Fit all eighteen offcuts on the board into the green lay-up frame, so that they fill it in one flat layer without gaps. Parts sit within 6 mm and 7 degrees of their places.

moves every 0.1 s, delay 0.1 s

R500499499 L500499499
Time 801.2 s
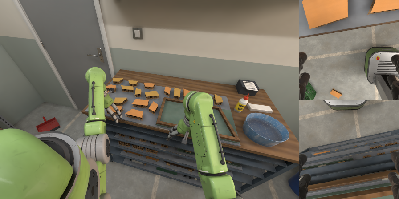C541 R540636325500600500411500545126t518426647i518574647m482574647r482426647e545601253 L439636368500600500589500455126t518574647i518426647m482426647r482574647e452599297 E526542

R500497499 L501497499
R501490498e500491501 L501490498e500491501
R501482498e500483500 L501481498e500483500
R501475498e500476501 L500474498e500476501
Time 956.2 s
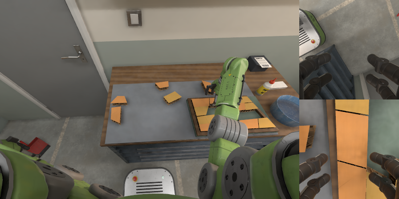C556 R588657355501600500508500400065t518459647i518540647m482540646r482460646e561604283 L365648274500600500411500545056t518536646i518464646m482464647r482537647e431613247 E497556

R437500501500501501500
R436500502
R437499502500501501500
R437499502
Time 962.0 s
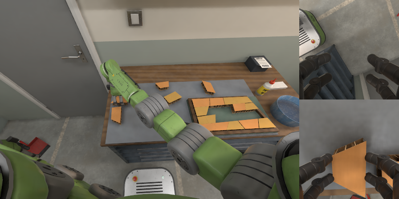C556 R453664361500600500501500400049t518468646i518532646m482533646r482467646e502596301 L365648274500600500411500545056t518536646i518464646m482464647r482537647e432613247 E497556

R503465499
R509471497
R518483496
R532493494
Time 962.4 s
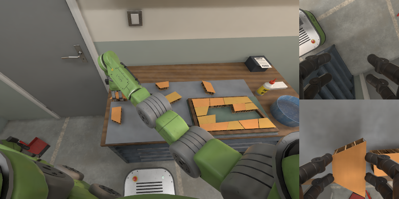C556 R456653361500600500501501400049t518468646i518532646m482533646r482467646e504594299 L365648274500600500411500545056t518536646i518464646m482464647r482537647e432613247 E497556

R545498493
R557501491499499499500
R564500490499498499500
R567500489
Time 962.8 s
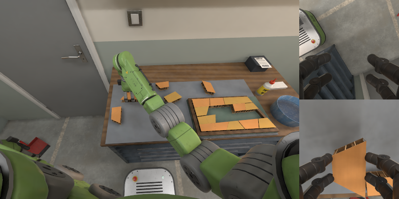C556 R477652357499600501503501400049t518468646i518532646m482533646r482467646e518602292 L365648274500600500411500545056t518536646i518464646m482464647r482537647e432613247 E497556

R567500489499499499500
R566500490499498499500
R566501490
R566501490
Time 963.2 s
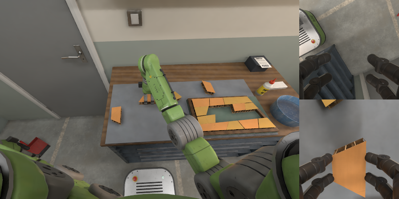C556 R504652353499600501505501400049t518468646i518532646m482533646r482467646e532607283 L365648274500600500411500545056t518536647i518464646m482464647r482537647e431613247 E497556

R567501490499499499500
R567500490499498499500
R567500489
R567500489500499499500e520505487
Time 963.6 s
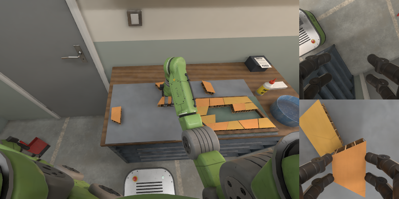C556 R531652349499600500506500400049t518468646i518532646m482533646r482467646e543607275 L365648274500600500411500545056t518536646i518464646m482464647r482537647e431613247 E497556

R567501490500499499500e518508490
R566501490499498499500e517504493
R566500490e517501496
R567500490500499499500e517501498
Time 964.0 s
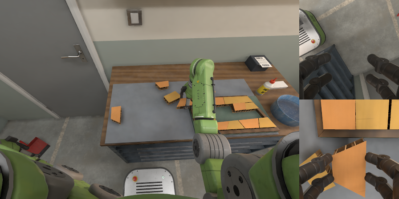C556 R558651345499600500508500400049t518468646i518532646m482533646r482467646e550608271 L365647275500600500411500545056t518536646i518464646m482464647r482537647e431612247 E497556

R567500489500499499500e517499500
R565500490500498498500
R562500490
R552500491500499499500
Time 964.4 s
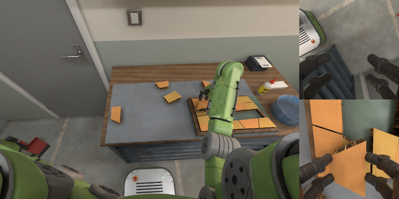C556 R585652341499600500510500401049t518468646i518532646m482533646r482467646e558608271 L365647275500600500411500545056t518536647i518464646m482464647r482537647e431612247 E497556

R541500493
R526500496
R513500497
hold
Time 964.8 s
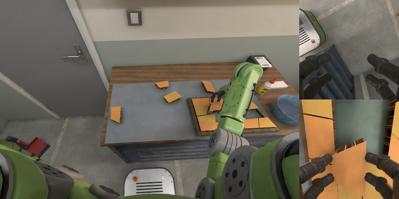C556 R596652339499600500511500401049t518468646i518532646m482533646r482467646e561607273 L365647274500600500411500545056t518536646i518464646m482464647r482537647e431612247 E497556

hold
R500499499
hold
hold
hold
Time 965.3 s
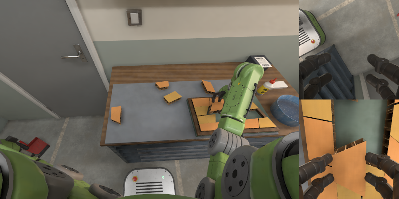C556 R597652339500600500511500401049t518468646i518532646m482533646r482467646e562607273 L365647274500600500411500545056t518536646i518464646m482464647r482537647e431612247 E497556

R500500499
R499500500
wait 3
R501503498
R501507498
